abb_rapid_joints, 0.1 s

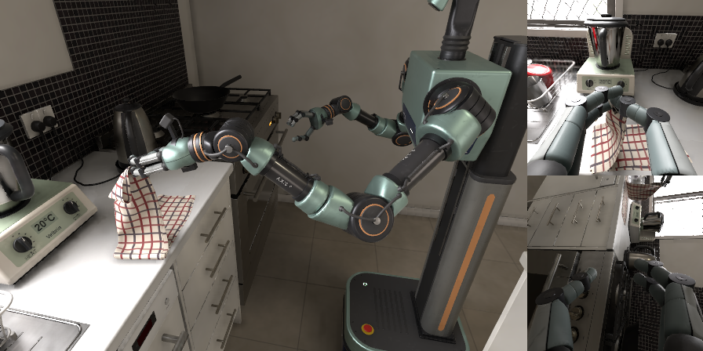R joints -8 28 133 60 -49 -25, 498 -141 980, 71 66 -26, 19 18 97, 52, tips 0 -35 146, 12 34 147, -12 34 147. L joints 42 35 85 34 -54 87, 758 469 1123, 96 5 -29, 4 -100 -3, 0, tips 0 1 141, 12 2 142, -12 -6 146. Torso joints 643. Camera 345 1008 1432, 20 -85 -49, -97 -22 -2
T_ROB_R: MoveAbsJ [-8.4,27.7,133.4,59.7,-49.3,-24.7], vmax, fine, tool0;
T_ROB_R: g_MoveTo 51.9;
T_ROB_R: Set_thumb [0.0,-34.9,145.9];
T_ROB_R: Set_index [11.5,34.1,146.8];
T_ROB_R: Set_middle [-11.5,34.1,146.6];
T_ROB_L: MoveAbsJ [42.2,35.2,84.5,33.8,-54.3,86.9], vmax, fine, tool0;
T_ROB_L: g_MoveTo 0.0;
T_ROB_L: Set_thumb [0.0,1.3,141.0];
T_ROB_L: Set_index [11.5,2.5,141.6];
T_ROB_L: Set_middle [-11.5,-6.5,145.9];
Set_torso [643.4];

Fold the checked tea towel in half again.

T_ROB_R: g_MoveTo 52.2;
T_ROB_R: Set_thumb [0.0,-35.1,145.9];
T_ROB_R: Set_index [11.5,34.0,146.8];
T_ROB_R: Set_middle [-11.5,34.0,146.7];
T_ROB_L: MoveAbsJ [43.4,36.9,83.6,36.3,-54.8,85.8], vmax, fine, tool0;
T_ROB_L: Set_thumb [0.0,-19.3,127.1];
T_ROB_L: Set_index [11.5,14.5,134.5];
T_ROB_L: Set_middle [-11.5,15.7,133.4];
